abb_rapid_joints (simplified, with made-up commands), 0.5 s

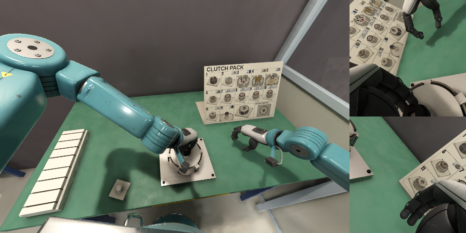R joints 22 61 -31 122 49 -52 15, 445 -246 67, 10 6 -99, 85 52 12, 40, tips 15 19 124, 23 74 125, 7 74 125. L joints 106 17 -119 125 40 -57 92, 375 -14 100, 0 1 -100, -79 61 0, 27, tips 15 -24 124, 24 -66 126, 6 -68 125. Torso joints 340. Base. Camera 136 8 545, 67 7 -74, 10 -100 0
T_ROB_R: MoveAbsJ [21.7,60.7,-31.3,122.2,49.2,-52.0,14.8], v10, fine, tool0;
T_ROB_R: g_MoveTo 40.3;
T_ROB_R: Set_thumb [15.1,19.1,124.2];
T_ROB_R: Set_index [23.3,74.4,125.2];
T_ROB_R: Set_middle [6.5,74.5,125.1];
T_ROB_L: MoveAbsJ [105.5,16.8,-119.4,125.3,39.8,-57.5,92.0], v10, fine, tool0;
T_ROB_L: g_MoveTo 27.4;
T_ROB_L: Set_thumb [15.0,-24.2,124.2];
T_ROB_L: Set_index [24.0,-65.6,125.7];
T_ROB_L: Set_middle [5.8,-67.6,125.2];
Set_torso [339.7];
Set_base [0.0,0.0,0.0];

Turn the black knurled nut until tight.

T_ROB_R: MoveAbsJ [21.6,60.6,-31.4,122.1,49.0,-51.9,14.7], v10, fine, tool0;
T_ROB_R: g_MoveTo 40.1;
T_ROB_R: Set_thumb [15.2,19.1,124.2];
T_ROB_R: Set_index [23.3,74.6,125.2];
T_ROB_R: Set_middle [6.5,74.8,125.1];
T_ROB_L: MoveAbsJ [123.7,7.5,-142.7,113.3,57.9,-0.7,48.5], v200, fine, tool0;
T_ROB_L: g_MoveTo 12.4;
T_ROB_L: Set_thumb [16.8,-40.5,120.3];
T_ROB_L: Set_index [22.9,-57.7,123.6];
T_ROB_L: Set_middle [5.7,-60.0,122.8];
Set_torso [341.2];
